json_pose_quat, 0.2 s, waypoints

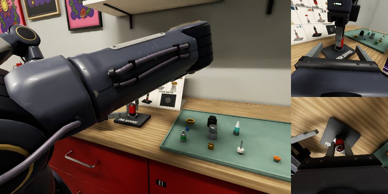R 542 -98 61, 1 1 -100, 55 -84 0, 29. L 502 -61 64, 73 -68 -9, -68 -73 0, 110. Base. Camera 16 -403 288, 87 40 -29, 41 -91 -3
{"right": {"position": [0.542, -0.098, 0.061], "rotation": [0.002, -0.958, -0.285, -0.005], "gripper": 0.029}, "left": {"position": [0.502, -0.061, 0.064], "rotation": [0.246, 0.688, -0.272, 0.627], "gripper": 0.110}, "base": [0.000, 0.000, 0.000]}

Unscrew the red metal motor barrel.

{"right": {"position": [0.539, -0.098, 0.060], "rotation": [0.002, -0.959, -0.283, 0.000], "gripper": 0.042}, "left": {"rotation": [0.248, 0.683, -0.270, 0.632]}, "base": [0.000, 0.001, 0.000]}
